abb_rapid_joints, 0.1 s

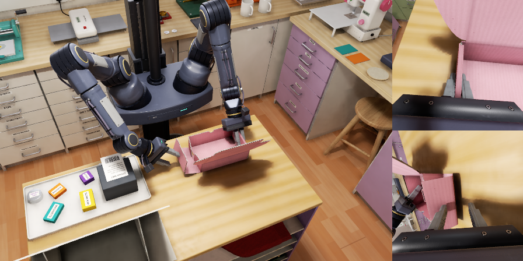R joints 19 40 13 107 27 39 -28, 449 -100 44, 3 71 -70, -3 -70 -71, 46. L joints -37 44 -45 130 -18 -25 23, 474 192 24, 63 -2 -77, -3 -100 0, 9. Torso joints 506. Base. Camera 1211 -355 1051, -62 29 -73, 40 92 2
T_ROB_R: MoveAbsJ [18.9,39.7,13.3,107.0,26.8,39.4,-27.9], vmax, fine, tool0;
T_ROB_R: g_MoveTo 45.8;
T_ROB_L: MoveAbsJ [-37.4,44.3,-45.1,130.4,-18.4,-25.2,22.6], vmax, fine, tool0;
T_ROB_L: g_MoveTo 9.1;
Set_torso [505.9];
Set_base [0.0,0.0,0.0];

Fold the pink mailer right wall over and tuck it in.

T_ROB_R: MoveAbsJ [21.5,42.2,18.4,107.1,31.7,39.1,-31.2], vmax, fine, tool0;
T_ROB_R: g_MoveTo 46.0;
T_ROB_L: MoveAbsJ [-36.7,46.8,-44.8,130.0,-17.2,-27.7,22.8], vmax, fine, tool0;
T_ROB_L: g_MoveTo 7.9;
Set_torso [505.1];
